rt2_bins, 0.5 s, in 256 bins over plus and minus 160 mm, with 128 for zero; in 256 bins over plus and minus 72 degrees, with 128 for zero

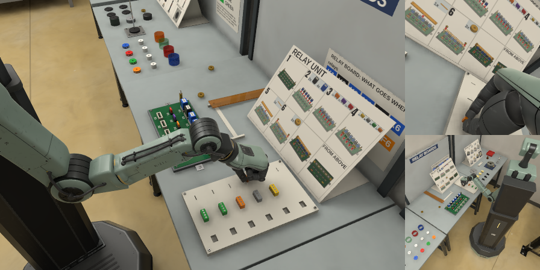R 342 550 36, 2 5 -100, 41 91 5, 0, tips 20 47 149, 22 66 150, 8 52 86, -13 49 76. Base. Camera 718 96 784, -56 43 -71, 61 79 -1

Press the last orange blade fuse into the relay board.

0 98 119 162 129 127 128 255 128 128 128 128 127 128 128 128 122 128 129 124 128 128 128
